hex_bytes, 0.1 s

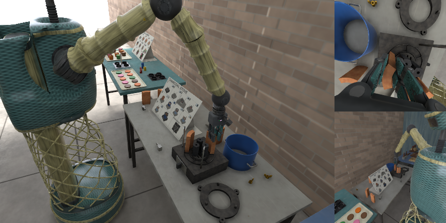R 278 698 856, 2 100 -5, -94 0 -33, 23. Base. Camera 892, 2 54 84, 100 -3 0

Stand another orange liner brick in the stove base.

800800800800800800E8E800800800
